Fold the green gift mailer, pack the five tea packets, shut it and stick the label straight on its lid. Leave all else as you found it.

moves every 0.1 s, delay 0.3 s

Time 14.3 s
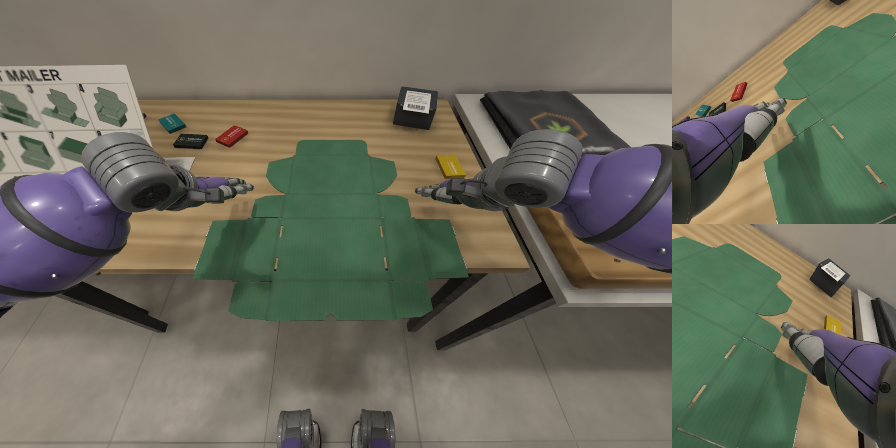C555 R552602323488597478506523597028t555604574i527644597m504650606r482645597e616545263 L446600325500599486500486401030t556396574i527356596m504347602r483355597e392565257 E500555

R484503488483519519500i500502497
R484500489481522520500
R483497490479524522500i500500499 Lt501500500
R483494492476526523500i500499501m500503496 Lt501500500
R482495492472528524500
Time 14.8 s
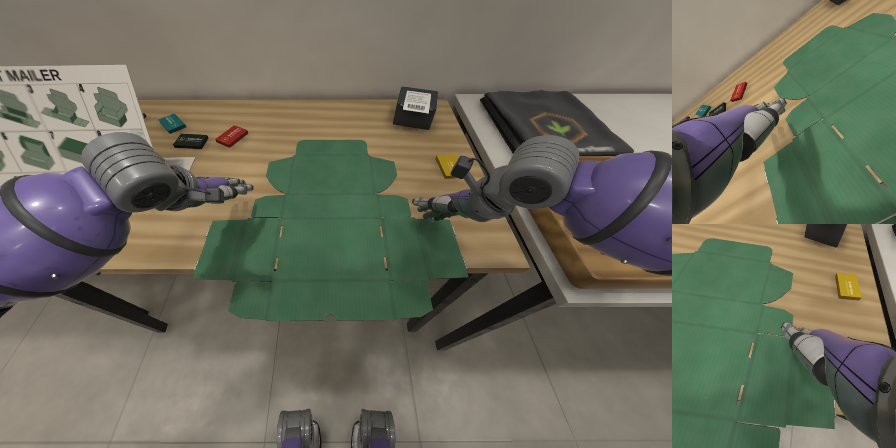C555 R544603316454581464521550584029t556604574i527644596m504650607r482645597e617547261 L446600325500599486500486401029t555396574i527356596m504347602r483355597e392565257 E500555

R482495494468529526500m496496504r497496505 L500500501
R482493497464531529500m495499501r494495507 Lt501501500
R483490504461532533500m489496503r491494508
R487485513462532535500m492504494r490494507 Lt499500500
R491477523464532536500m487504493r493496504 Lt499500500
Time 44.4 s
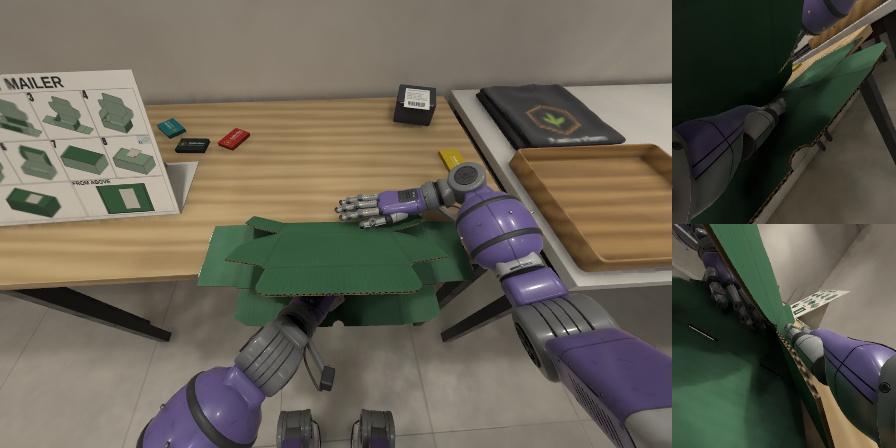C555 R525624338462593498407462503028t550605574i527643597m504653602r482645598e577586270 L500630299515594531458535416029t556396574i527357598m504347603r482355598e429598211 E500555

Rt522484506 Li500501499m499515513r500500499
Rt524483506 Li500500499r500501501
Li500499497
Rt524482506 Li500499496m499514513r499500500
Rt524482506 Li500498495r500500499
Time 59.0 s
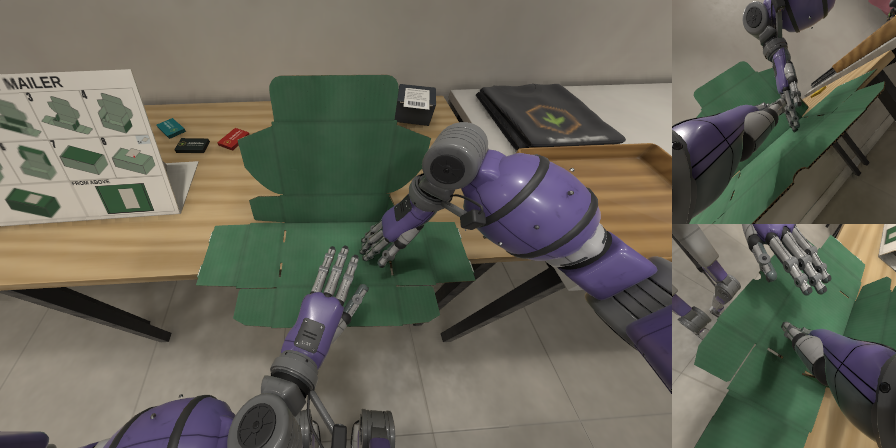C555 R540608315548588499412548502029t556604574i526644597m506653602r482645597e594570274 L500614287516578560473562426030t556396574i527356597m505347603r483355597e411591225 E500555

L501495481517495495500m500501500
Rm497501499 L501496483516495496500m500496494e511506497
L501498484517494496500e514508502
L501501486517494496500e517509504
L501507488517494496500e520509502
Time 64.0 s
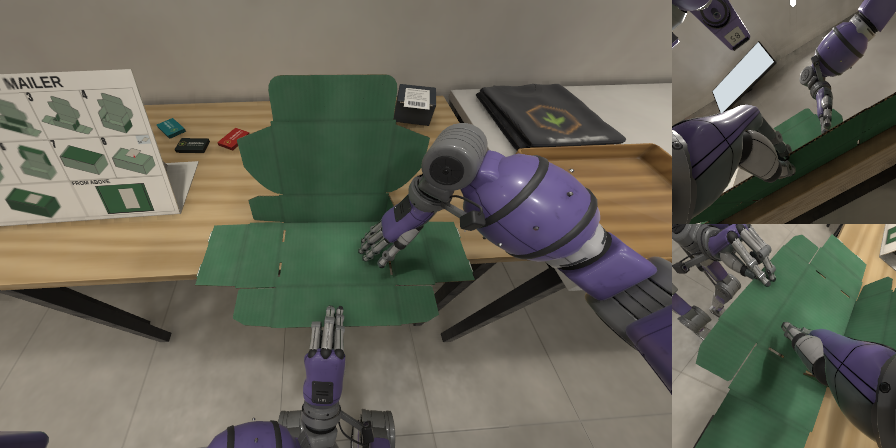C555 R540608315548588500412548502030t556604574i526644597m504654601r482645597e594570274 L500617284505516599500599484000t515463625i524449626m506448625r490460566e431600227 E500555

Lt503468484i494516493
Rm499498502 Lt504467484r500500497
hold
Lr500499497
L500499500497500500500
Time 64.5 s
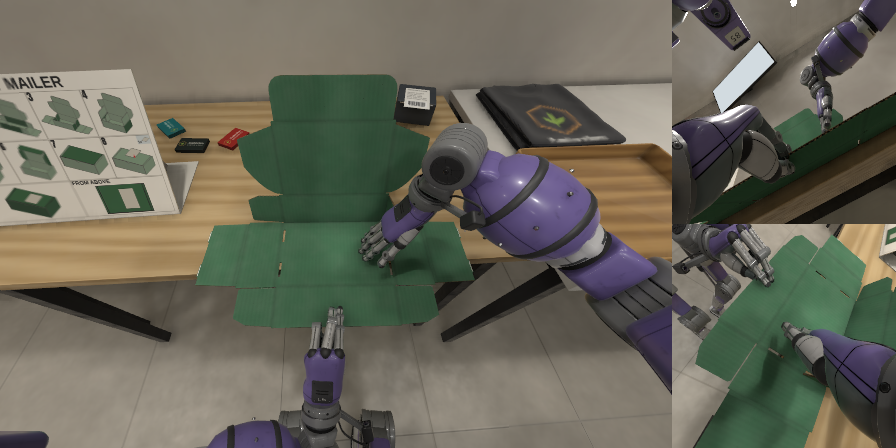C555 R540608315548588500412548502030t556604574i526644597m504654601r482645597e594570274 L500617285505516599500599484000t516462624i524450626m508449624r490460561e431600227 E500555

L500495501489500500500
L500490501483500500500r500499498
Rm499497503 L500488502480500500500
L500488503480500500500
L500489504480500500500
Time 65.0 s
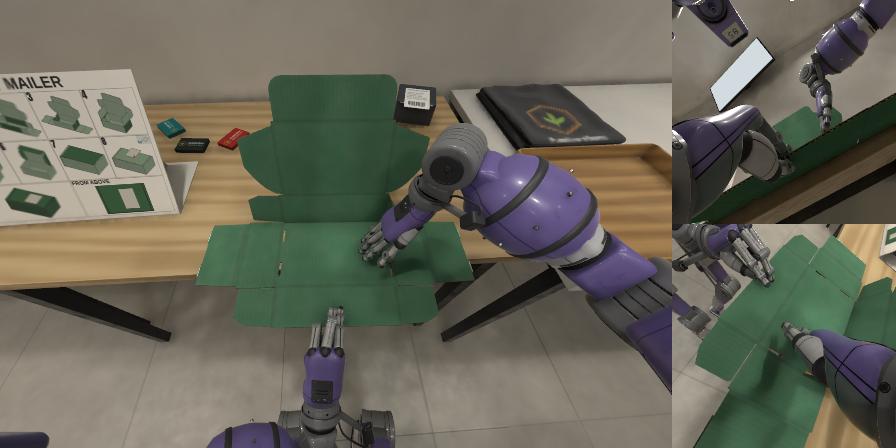C555 R540608315548588500412548502030t556604574i526644597m504654601r482645597e594571274 L500617285505522598500598478000t516462624i525450626m508449624r490459558e429600226 E500555

L500489505480500500500i494515493m497510495r500499500
Rm499497504 L500489506480500500500e495497496
Rm499497504 L500489507479500500500e498499499
L501490507480500500500
L501490507480500500500
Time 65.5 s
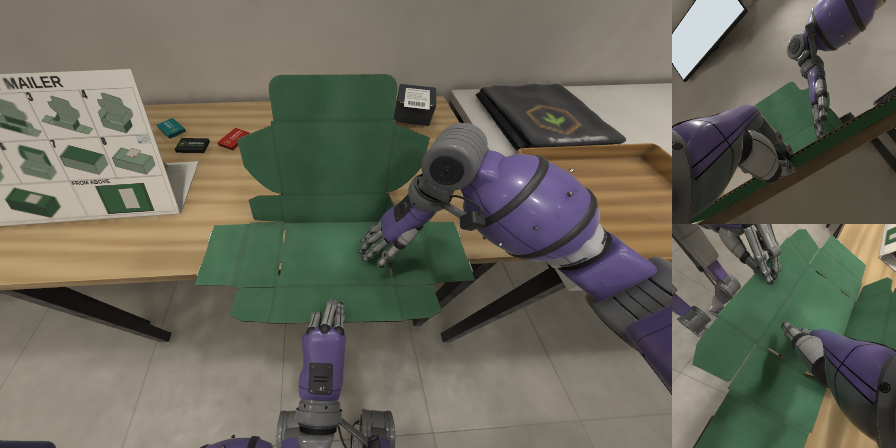C555 R540608315548588500412548502029t556604574i526644597m504654601r482645597e594570274 L500612286505557582501582443000t516463625i527451625m508450623r490458556e423597220 E500555

L501490508479501500500
L501491508479501500500
L500492509479500500500t504466482e517507512
L500493509479500499500e520508517
L500494510479500499500e523508519
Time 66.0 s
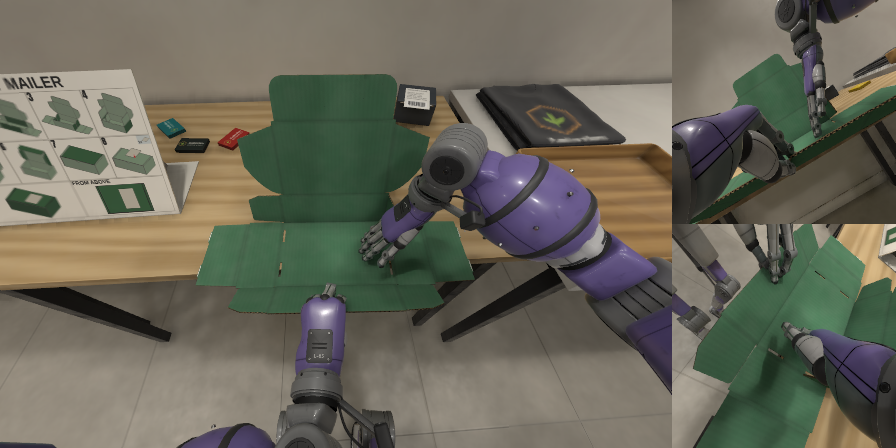C555 R540608315548588500412548502029t556604574i526644597m504653602r482645597e594571274 L500609288505580559501559420000t516463625i527451625m508450624r490457556e425598220 E500555

L500495510479501499500e525507519
Rm500498502 L500495510479501498500t505465483m498509496e525505522
L499496511479502497500
L500496511480502496500
L500497512480502494500
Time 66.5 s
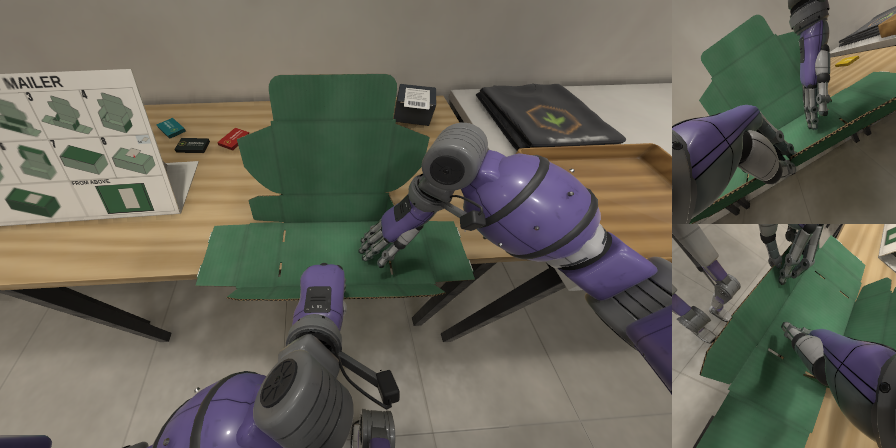C555 R540608315548588500412548502029t556604574i526644597m504653602r482645597e594570274 L500606292507596528502528404000t517463624i527451625m508450624r490457556e436601228 E500555

L500497512479501493500
L499498511480501493500i491516493e516497527
L500498511481500494500e511496528
L501499510484500495500e483488541
L500499507489500496500e474487537
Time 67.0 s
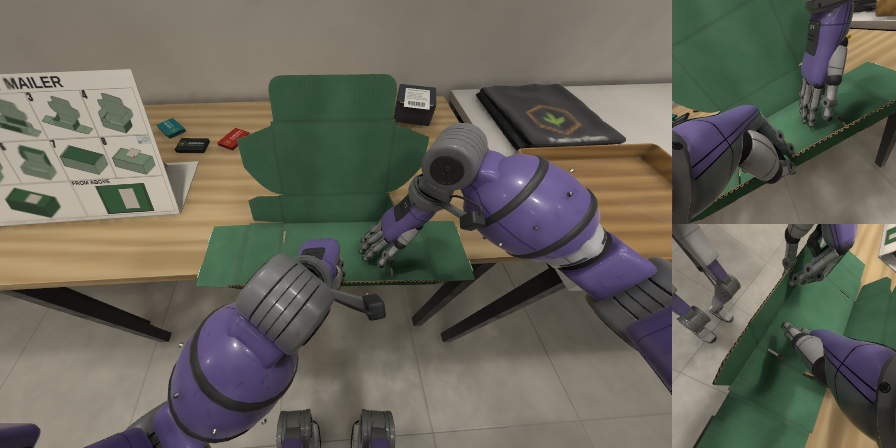C555 R540608315548588500412548502029t556604574i526644597m504653602r482645597e594571274 L500604297515599493500493400000t518463625i528451625m508449624r490457556e447602239 E500555

Le482492519
hold
Rm499498502
hold
R504501498
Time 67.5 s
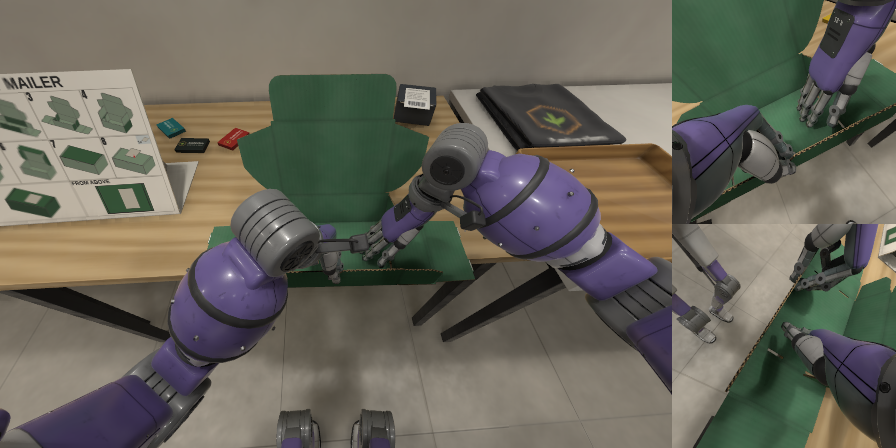C555 R540608315548588500412548502029t556604574i526644597m505653602r482645597e594570274 L500604300522593472499472404000t517463624i525450626m508449624r490457556e442598254 E500555

R513486495499499497500e510489500
R526472491m499498503e524474498
R540473493m500500501e534469489
R549486497m501501499
R553496498m501501498
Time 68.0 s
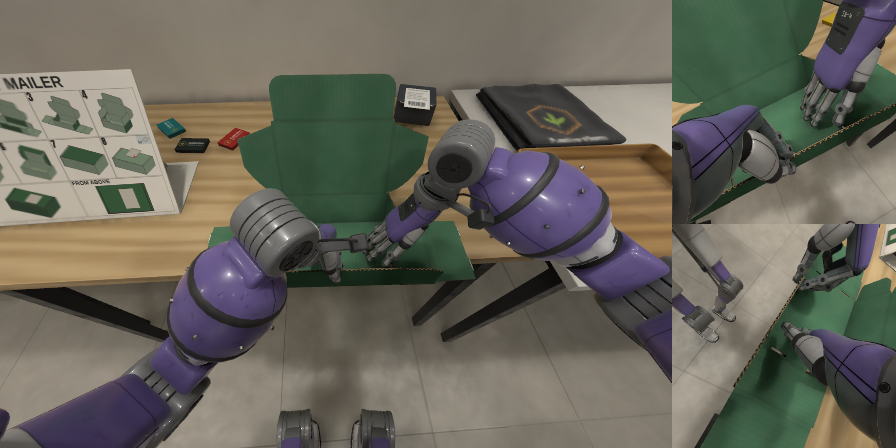C555 R545602313549587500413549501028t556604574i526644597m504652604r482645597e599566273 L500603300523593472499472404000t517463624i525450626m508449624r490457556e442598254 E500555

R552500495500499499500 L500501500
R554501491500498499500
R551500486500497500500
R540500473500496499500
R527501460499496497500
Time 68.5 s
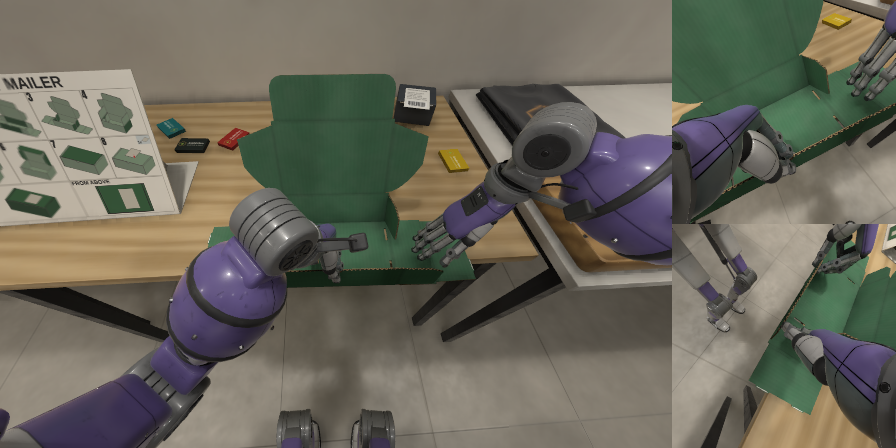C555 R569599311550587501413550500029t556604574i526644597m504653602r482645597e613556262 L500603300523593472499472404000t517463624i525450626m508449624r490457556e442598254 E500555

R509502457496497496500
R496503462493499495500
R483506471489502493500
R476508482487505493500
R469507504491504495500
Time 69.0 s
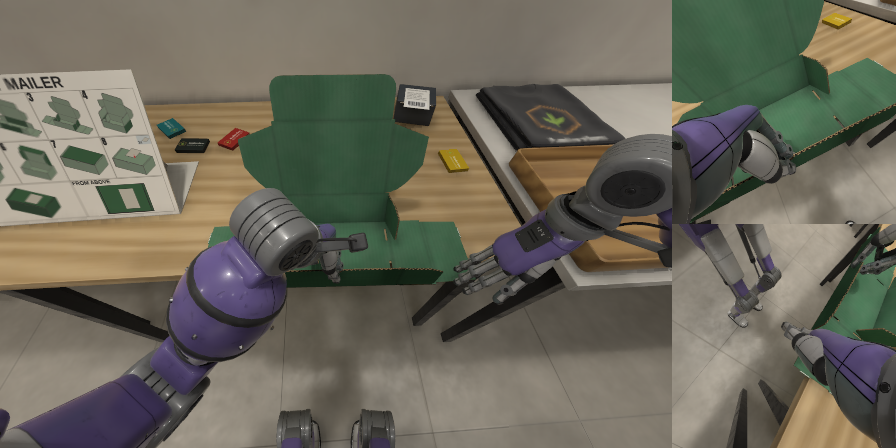C555 R583599295553585501416553493029t556604574i526644597m504653602r482645597e624540244 L500603300523593472499472404000t517463624i525450626m508449624r490457556e442598254 E500555

R467506524 Lt504465482i494516493m497509496
R470504537e472525543
R477502542500499500500r500499500e475508542
R476500542500495500500e476498542
R470499540500490500500r499501498e473493544
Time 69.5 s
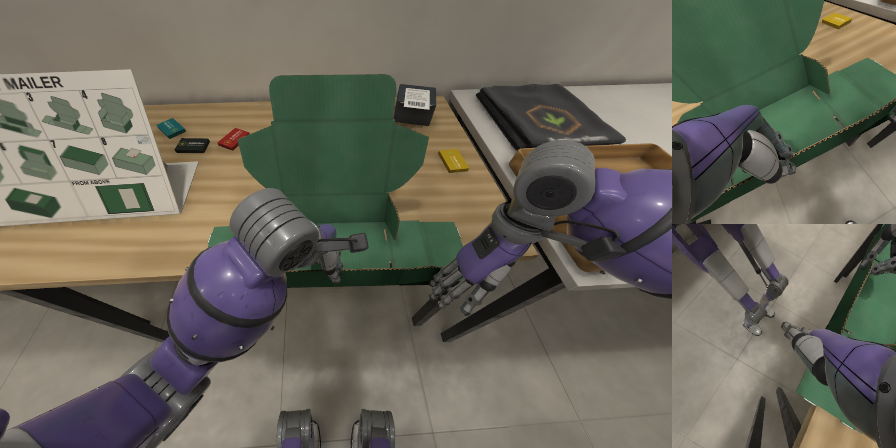C555 R570602294560579487420559489029t556604574i526644597m504653602r483645598e616555256 L500603300523593472499472404000t516462624i523450626m507449624r490457556e442598254 E500555

R465499539500486500500r499501499e469491544
R463499535501485501500r499502498e467492539
R462500526501485501500m500499501r499500500e467496532
R463500513501486501500m499501499e473496524 Lm500508496
R471500502501490501500i500501499e482494516
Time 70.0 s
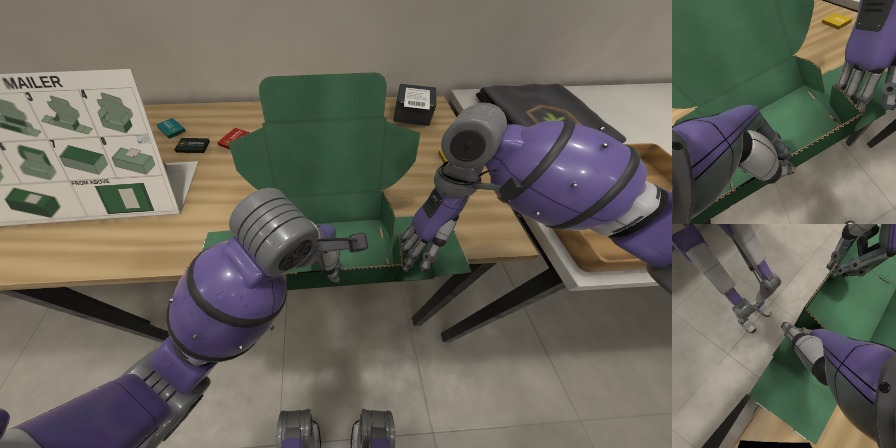C555 R553602317561579497423559475029t556604574i526644597m505652603r482645597e598554282 L500603300523593472499472404000t515462624i521449626m506449624r490457556e442598254 E500555

R480500497500494501500i501503496m500501499e489495510
R491501497500498500500
Ri501500499
Ri500502497
R501500500i500502497
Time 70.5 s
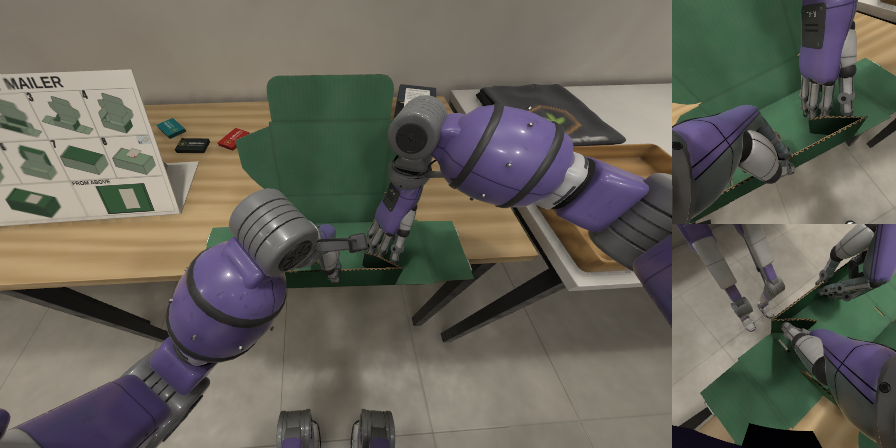C555 R541602320561579507428559463029t556604575i527644597m504653602r482644598e590553290 L500604300523593472499472404000t515462624i521450626m507449625r490457556e442598254 E500555

R509500501500503500500i500503496
R519500502500506500500i500502498
R530501497500510500500
R535501490500513500500
R532501482500513500500i500501498
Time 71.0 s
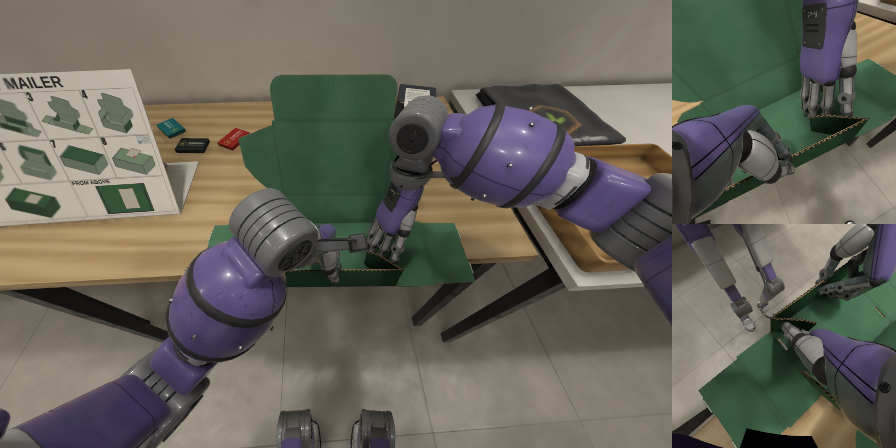C555 R543602320561579506427559465028t556604574i526642599m504653602r482644598e590552290 L500603300523593472499472404000t515462624i521450626m507449625r490457556e442598254 E500555

R528500477500511500500i500500499 Lt506465482i498516493m498510495
R524500473500510500500
R521499473500510500500
R514500481499507500500
Ri500500501
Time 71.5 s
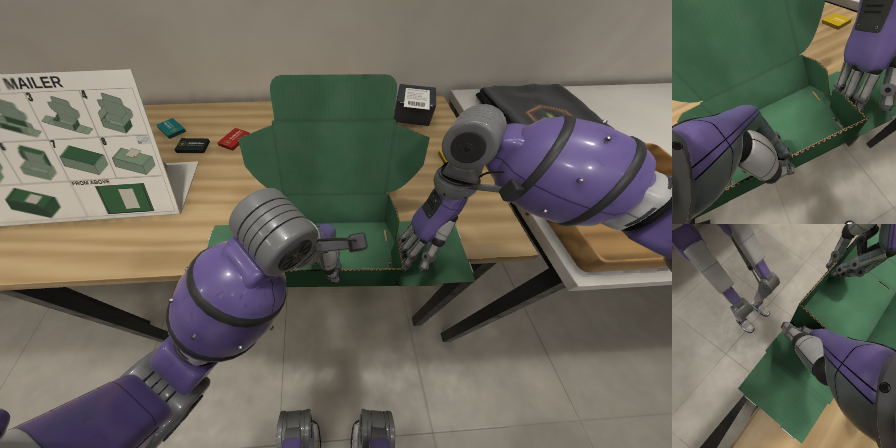C555 R559603311561579493421559483029t556604574i527644596m504653602r482644598e606550276 L500603300523593472499472404000t515462624i521450625m507449625r490457556e442598254 E500555

Rr500501500
R499500500500500500500
Ri500500499
Ri500501498r500500499
Ri500501499r500501498
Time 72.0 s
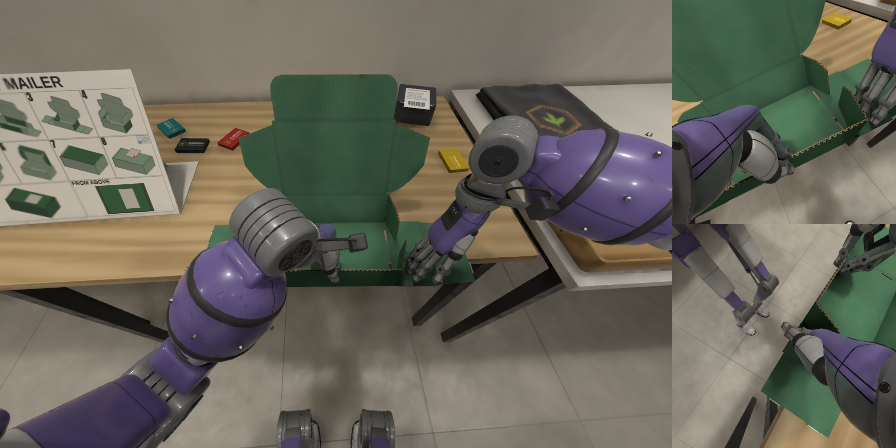C555 R563603306560579488420559487029t556604574i527644597m504653602r482645597e610549272 L500603300523593472499472404000t515462624i521450625m507449625r490457556e442598254 E500555

Ri500500501
R493499508500497500500r500501498
R480499522500492500500r500502497
R469499531500488500500r500502497
R463501531500486500500m500500501
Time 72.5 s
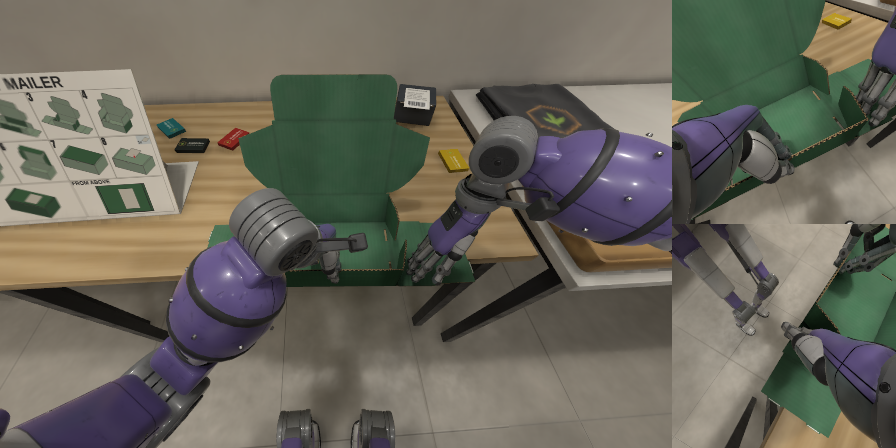C555 R562603306560579489420559487030t556604574i527644596m504653602r482644599e610549272 L500603300523593472499472404000t515462624i521450625m507449625r490457556e442598254 E500555

R463502521500486500500e467503529 Lt505465482i498514494
R465501508501486500500m500501500r500503497
R470500499501489500500i500498502 Li498513495
R480500495m500501499r500503497 Li496509496
R490500496m500499500r500502497 Li496507497
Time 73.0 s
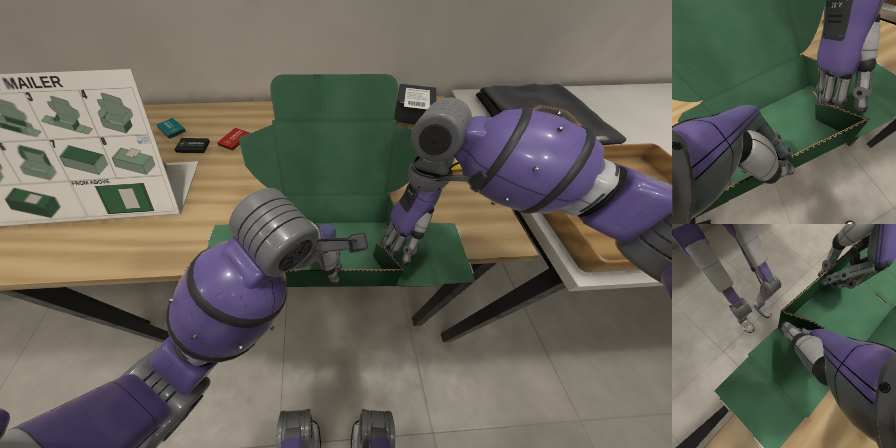C555 R546603319561579502425559469029t556604574i527643598m504653602r482643601e595552286 L500603300523593472499472404000t515462624i524450625m507449624r490457556e442598254 E500555

Ri500502497m500500499
R499500499 Lt506465482i496508497m498511495
Rr500501498
Rr500501498
Rr500502497 Li497511496m497512494
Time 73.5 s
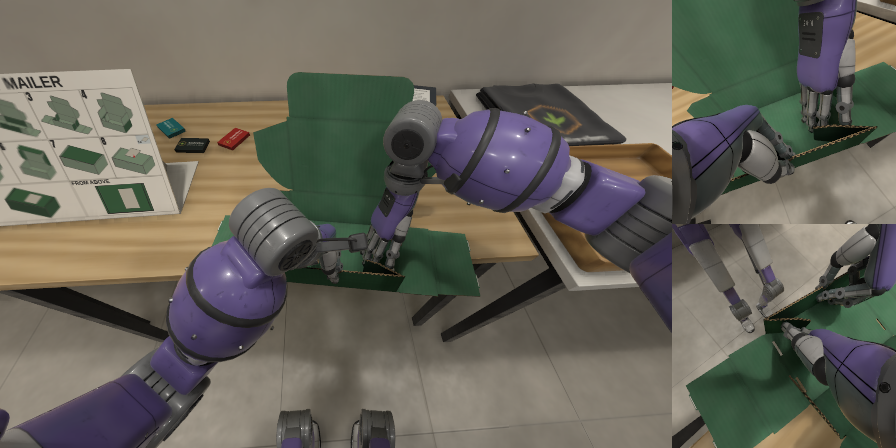C555 R539603317561579506427559465028t556604575i526642599m504653602r483644599e589553290 L500603299523593472499472404000t515462624i525451625m507448625r490457556e442598254 E500555

R504500502r500502497
R510500505500501500500
R521500504500505500500 Lt508465481i497510496m502509496
R534499499500512500500i501500500
R537499491500514500500
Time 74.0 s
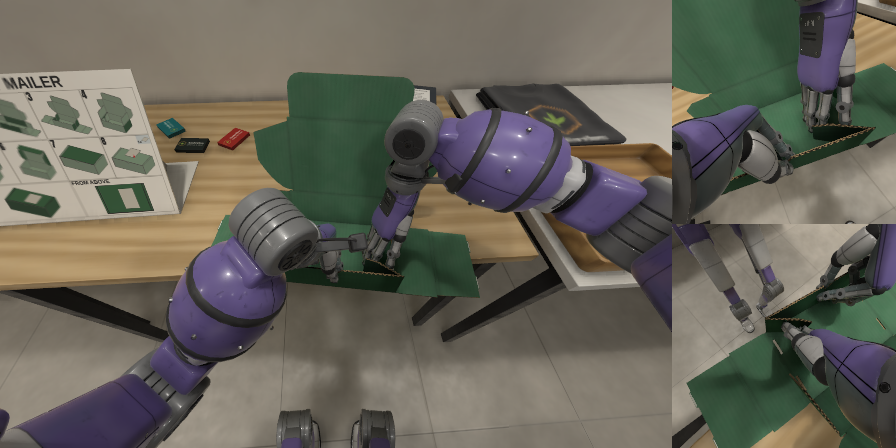C555 R540603318561579506427559465029t555604574i526643597m504653602r483642601e589553290 L500603300523593472499472404000t513462624i524451625m502447626r490457556e442598254 E500555

R532498483500513500500 Lt507466482i495510496m502511494
R526498477500511500500
R524500472500511500500 Li495512495m500513493
R519501476499509500500 Li495514494m498515492
R510501486
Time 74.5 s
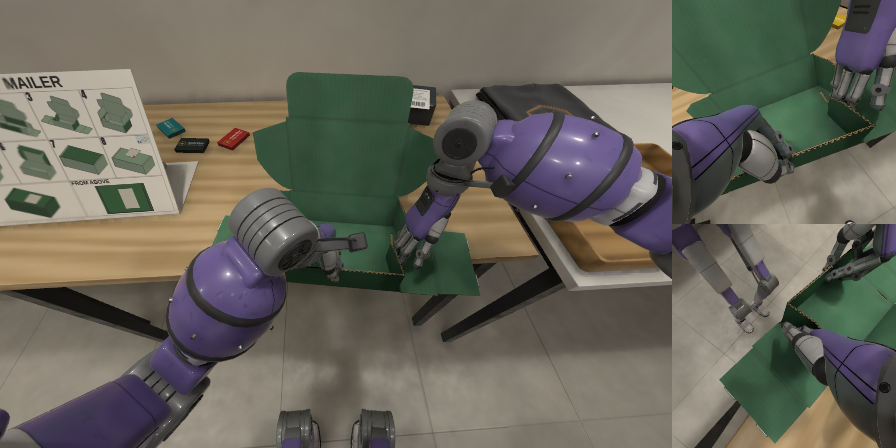C555 R555602313561579495422559480029t555604574i527643597m504653602r483642601e601551281 L500603300523593472499471404000t515461624i525449626m506446626r490457556e442598254 E500555

hold
hold
hold
hold
R510501503506503503500
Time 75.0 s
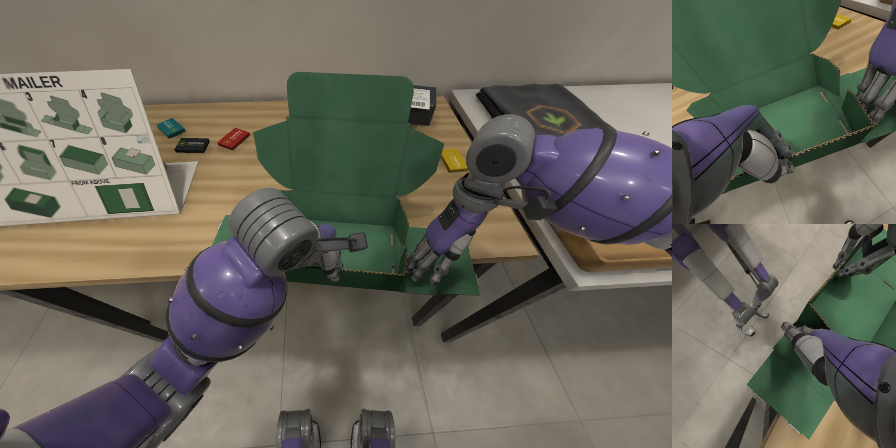C555 R561602305560579488420558487029t555604574i527643597m504653602r483642601e609550272 L500603299523593472499471404000t515460624i524449626m507446626r490457556e442598254 E500555

R518502508512507505500
R520503517513509506500
R514503528510509505500
R505503541506509504500e494500510
R498501545503509504500
R485497520
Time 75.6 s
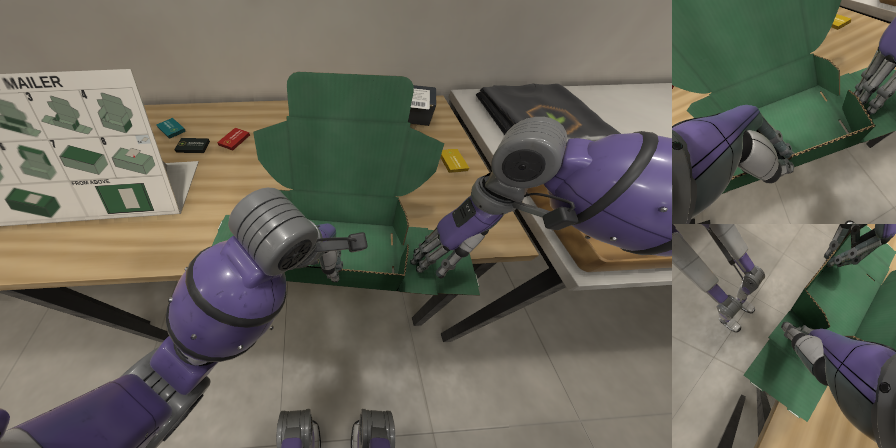C555 R567603311553584494416554503029t555604574i527643597m504653602r483642601e614547266 L500603300523593472499472404000t515460624i524449626m507446626r490457556e442598254 E500555

R474493489
R469494476500500500500
R472497482
R482500491
R495500498
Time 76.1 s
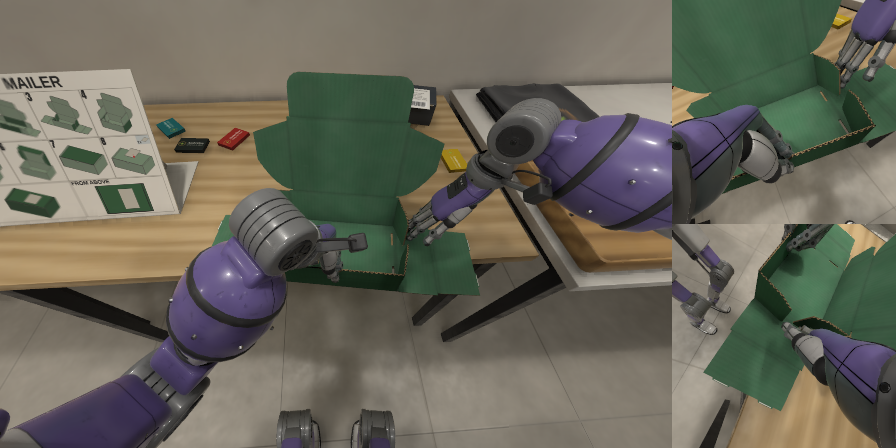C555 R562603320549587493414550513029t555604574i527643597m504653602r483642601e611549271 L500603299523593472499471404000t515460624i524449626m507446626r490457556e442598253 E500555

R509500503
R518500507 Lt507467482m498516491
R519501510
R515503511
R514503512 Lm500514492
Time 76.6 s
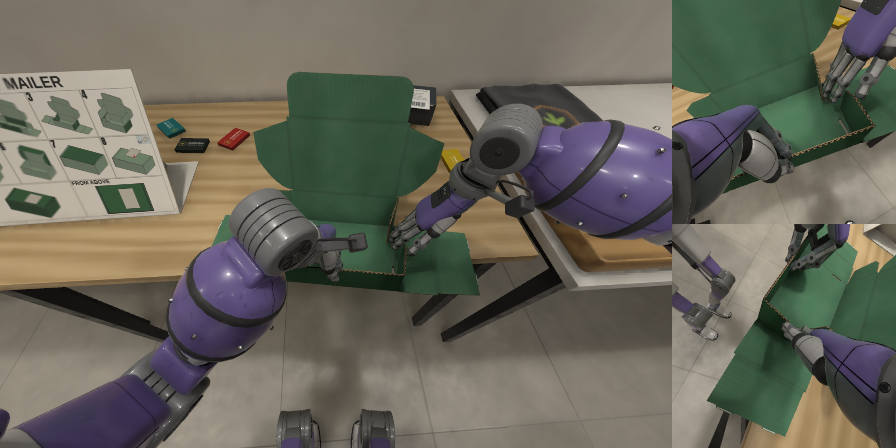C555 R556602316549587492414550513029t555604574i527643597m504653602r483642601e609550272 L500603300523593472499472404000t515460624i524449626m507446626r490457556e442598254 E500555

R513503512
R508501508
Lt508467483m498515492
R500500500
Lm497517490
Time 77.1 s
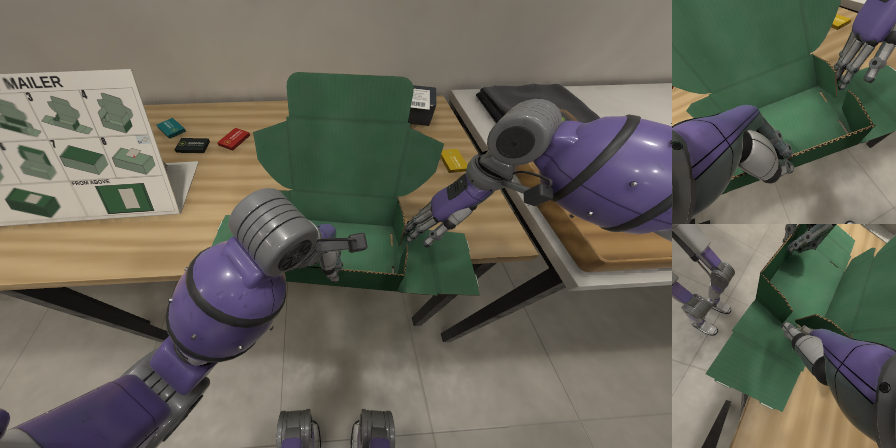C555 R565603322549587492414550513029t555604574i527643597m504653602r483642601e611549271 L500603300523593472499472404000t515460624i524449626m507446625r490457556e442598254 E500555

hold
hold
Lm499515492
Lm500514492
Lm500513493
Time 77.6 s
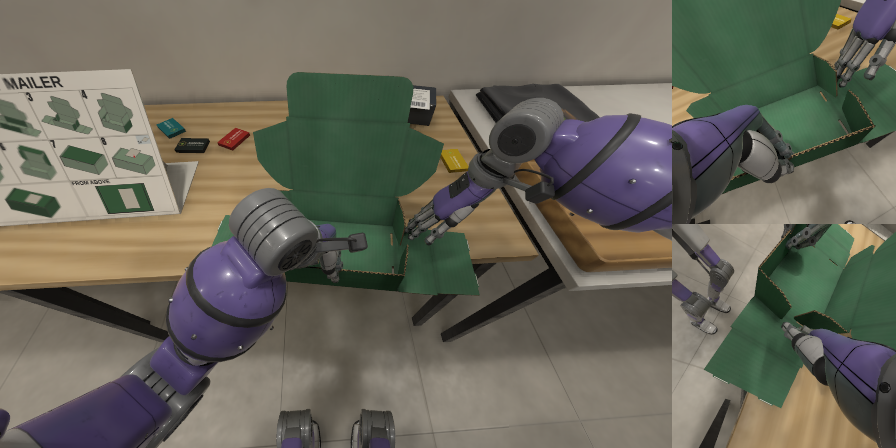C555 R565603322549587492414550513029t555604574i527643597m504653602r483642601e611549271 L500603300523593472499472404000t514461624i524449626m506446625r490457556e442598254 E500555

R500499500 Lt510466482m502512494
hold
hold
R509503503501500507500 Lt508467483m500515492
R517505506502500515500
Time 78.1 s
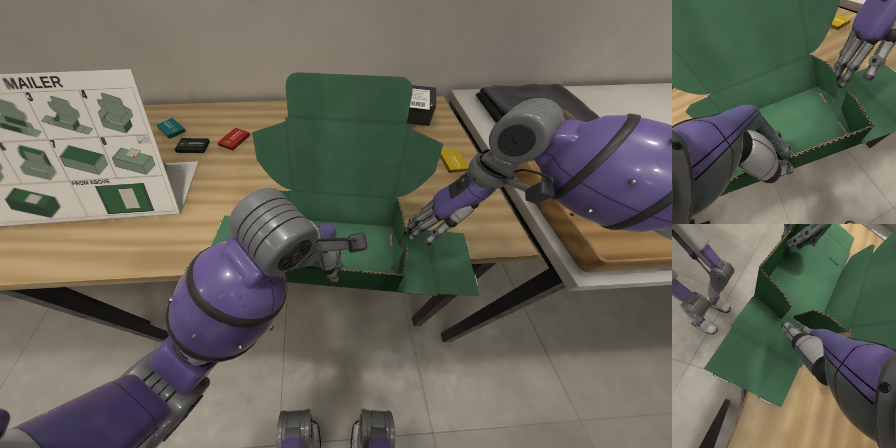C555 R565603322549587492414550513029t555604574i527643597m504653602r483642601e611549271 L500603300523593472498472404000t514461624i523449626m503446626r490457556e442598254 E500555

R522507507503500519500
R522507507503500519500 Lm503512494
R520507507503500519500
R520506509503501519500
R518507514503500518500e501503495 Lt507468483i496515494m500515492
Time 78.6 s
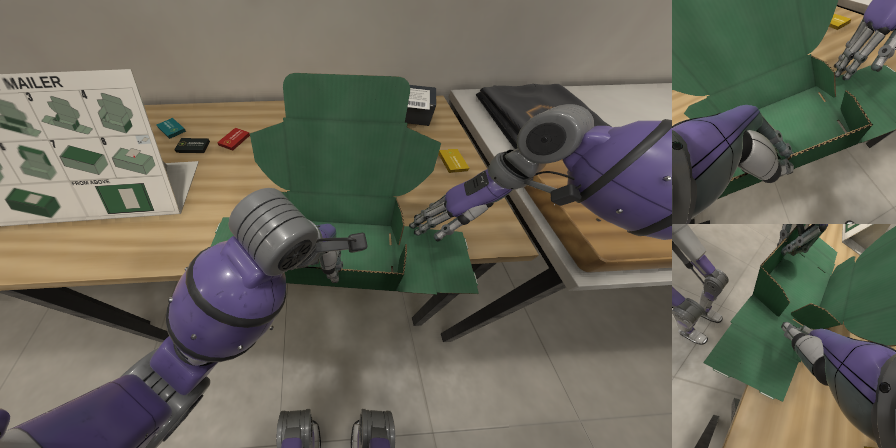C555 R571605325530595495406531514029t555604574i527643597m504653602r483642601e616548263 L500603300523593472498472404000t514461624i524449626m501446626r490457556e442598254 E500555

R514508520503500518500e495507505 Lm499516491
R503509534503499516500
R490509544503498513500 Li495514494m500515492
R471507537502497508500 Lm502513493
R457505522501498504500
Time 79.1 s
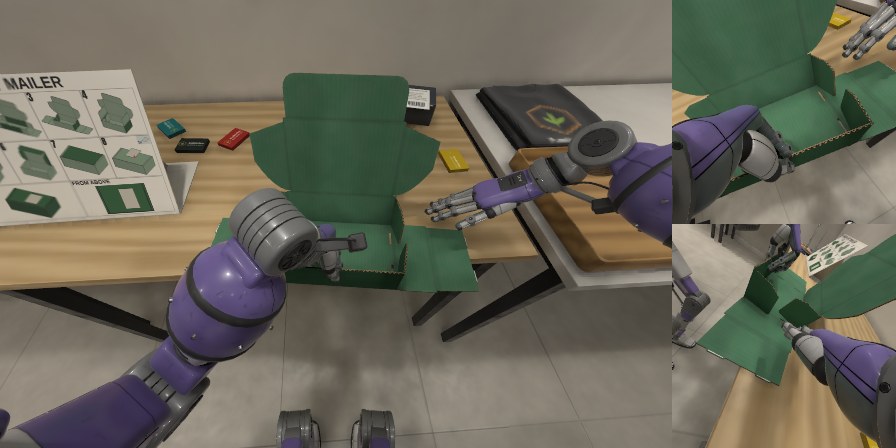C555 R578609331501600499401501515029t555604574i527643597m504653602r483642601e616549260 L500603300523593472499472404000t516460624i525449626m505446626r490457556e442598254 E500555

R449503508 Li497514494m497515491
R448502499 Lm500514493
R465501491e501502497
R486499487 Li495513495m499514493
R498498486 Lt506467482m502512494
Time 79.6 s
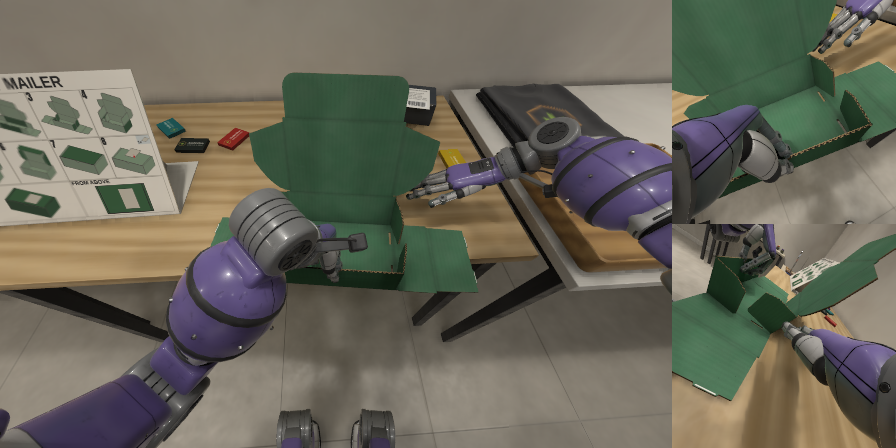C555 R562612346486599502402486512029t555604574i527643597m504653602r483642601e604557274 L500603300523593472499472404000t515461624i523449626m504446625r490457556e442598254 E500555

R499500486
R500500494
R500500502 Lt505467483i495515494m501513493
R500500506i500501500
R501500505
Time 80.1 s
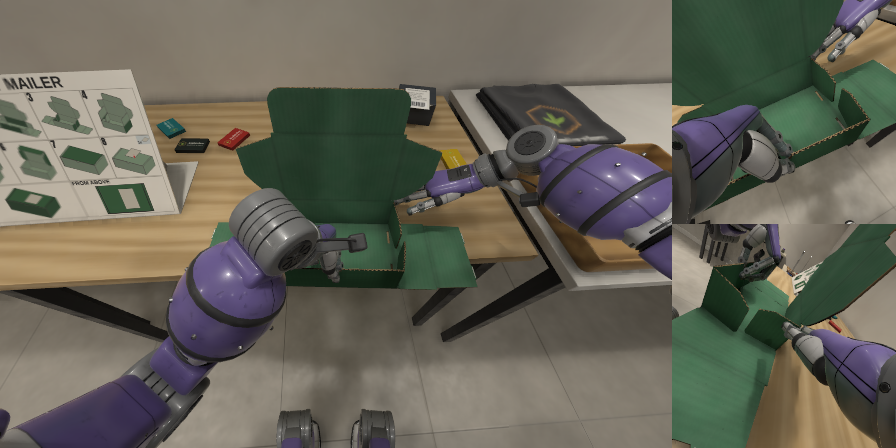C555 R553612339486599502402486513029t555604574i526643597m504653602r483642601e607558270 L500604300523593472499471404000t517461624i525449626m504447626r490457556e442598254 E500555

R501500504 Li493512495m503512494
R501500503i500500499
R501500504i500501498
R503500504i500501499 Lt504467483i495515494m502513493
R517500503i500500501
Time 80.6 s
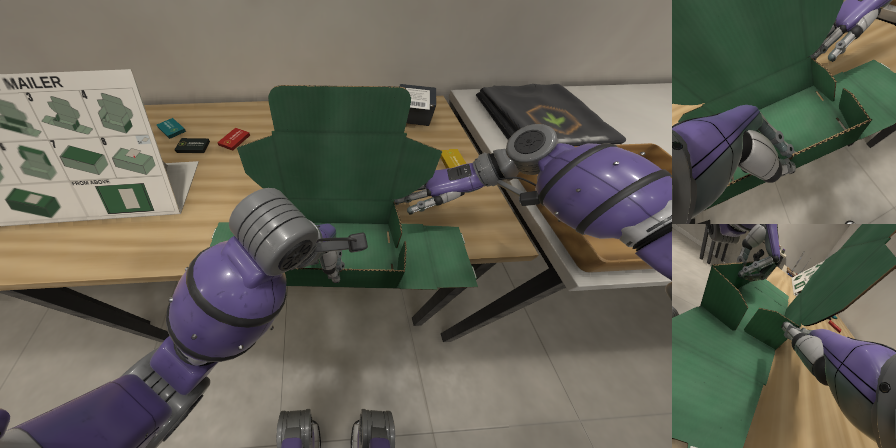C555 R553612341486599502402486512029t555604574i527644597m504653602r483642601e606558272 L500604300523593472499472404000t517462624i527450626m502447625r490457556e442598254 E500555

R531500501
R526500500
R511501500 Lt502466482i492513494m497513492
hold
hold
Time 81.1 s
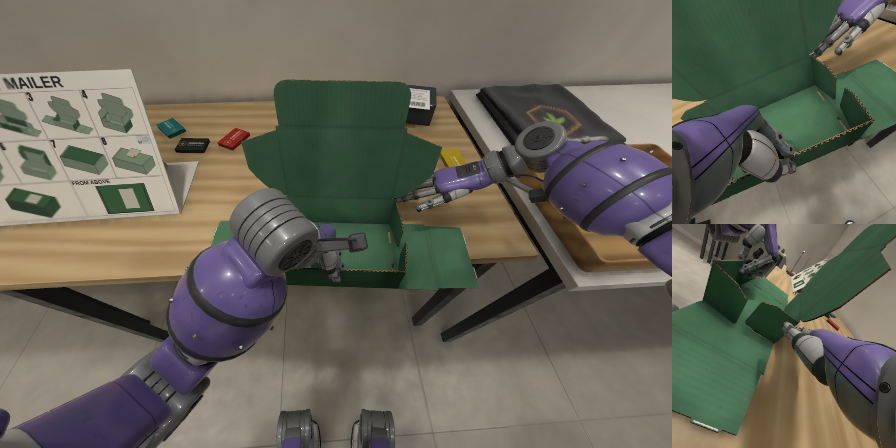C555 R560612343486599502402486512029t555604574i527644597m504653602r483642601e606557272 L500604300523593472499471404000t518462624i528450625m508448625r490457556e442598254 E500555

hold
hold
R520499490500501498500
R538497478499502495500
R538497466499503494500e529481466
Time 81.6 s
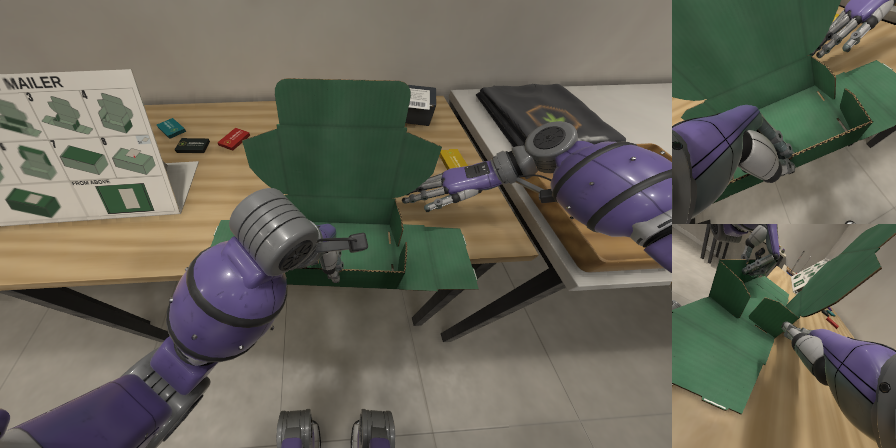C555 R563612343486599502402486512029t555604574i527644597m504653602r483642601e606557272 L500603300523593472499472404000t516461624i525449626m509448625r490457556e442598254 E500555

R526498457499505495500
R513498450499506496500
R502497446499506496500
R497497443498506497500
R494498444499507498500
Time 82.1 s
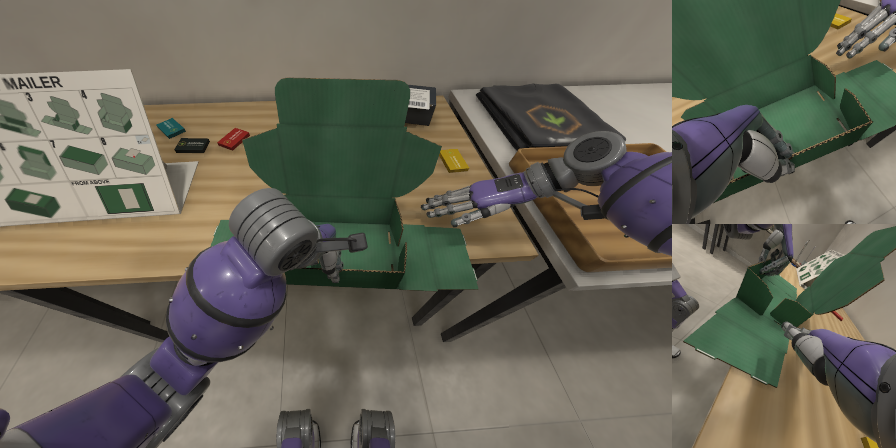C555 R577611328494600502402494518029t555604574i527644597m504653602r483642601e620548253 L500603300523593472499471404000t516461624i525449626m509448625r490457556e442598254 E500555

R490504445499508499500
R487510447500508501500 Lt505466482m496514492
R485514446500509502500
R486515448500510503500
R485520451501509503500
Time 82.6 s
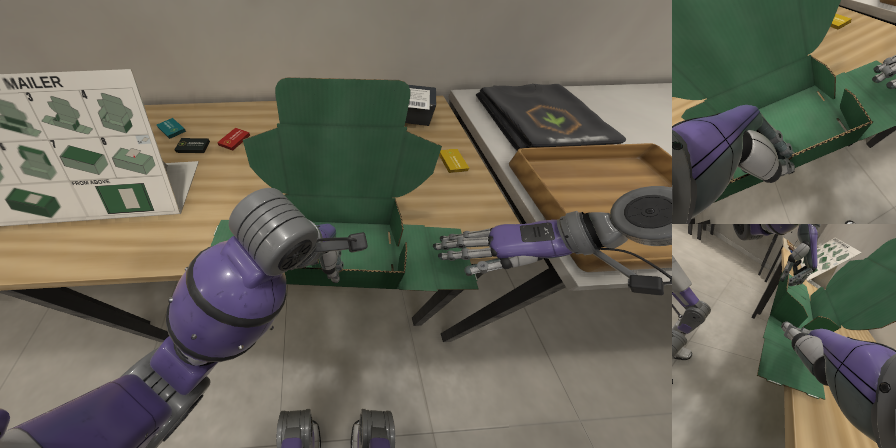C555 R575610302500600501404499529029t555604574i527644597m504653602r483642601e627531237 L500603300523593472499472404000t516461624i525449626m509448625r490457556e442598254 E500555

R485526459501508503500
R488538477501505504500
R492546499502502504500
R498535526
R501513541
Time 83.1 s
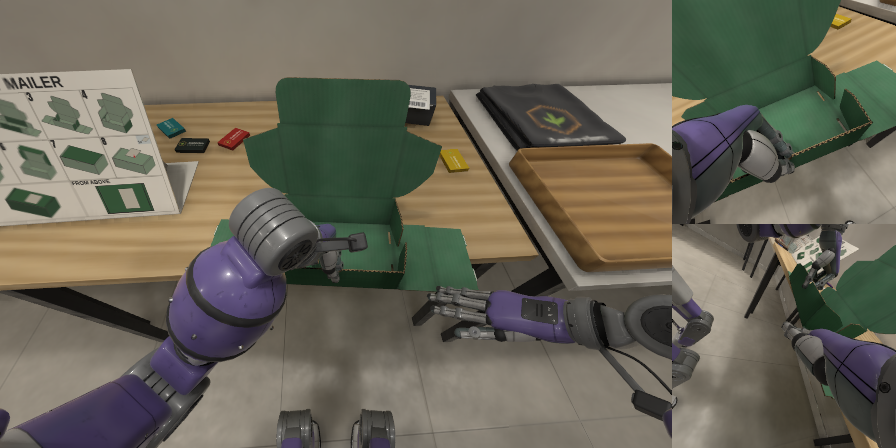C555 R568620276496600503411495544029t555604574i527644597m504653602r483642601e627519230 L500603300523593472499472404000t516461624i524449626m508448625r490457556e442598254 E500555

R503488533
R504471515r499502497
R507464506500499500500r499503496
R509465510500497500500
R512471518500494500500m499501499 Lt506466482
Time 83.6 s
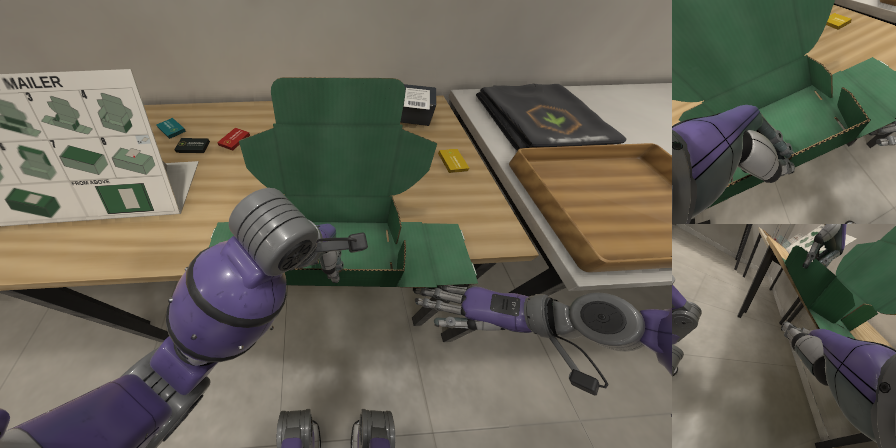C555 R566632286492600504412491546029t555604574i527644597m504653602r483642601e626535234 L500603300523593472499472404000t516461624i525449626m508448625r490457556e442598253 E500555

R513474524500493501500m498502498
R510474528500492501500
R504474528500493501500m497504496
R499473527500492501500m497505495
R494474525500492501500m497505494
